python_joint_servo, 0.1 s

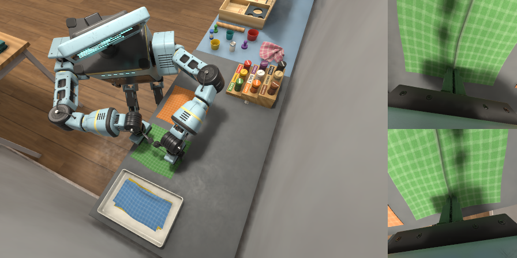R joints 120 -1 -90 84 88 -90 30, 462 90 14, 0 0 -100, 83 -56 0, 2. L joints -40 141 60 89 105 -72 -80, 574 253 13, 0 0 -100, -83 56 0, 2. Torso joints 325. Base. Camera 876 347 927, -45 0 -89, 9 100 -4
right.servo_j([2.102, -0.023, -1.576, 1.474, 1.534, -1.563, 0.526])
right.gripper.move(0.002)
left.servo_j([-0.691, 2.466, 1.048, 1.560, 1.832, -1.264, -1.388])
left.gripper.move(0.002)
torso.move(0.325)
base.move(0.000, 0.000, 0.000)

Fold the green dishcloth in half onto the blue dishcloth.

right.servo_j([2.100, -0.023, -1.577, 1.473, 1.534, -1.562, 0.525])
right.gripper.move(0.004)
left.servo_j([-0.695, 2.467, 1.048, 1.557, 1.832, -1.261, -1.391])
left.gripper.move(0.003)
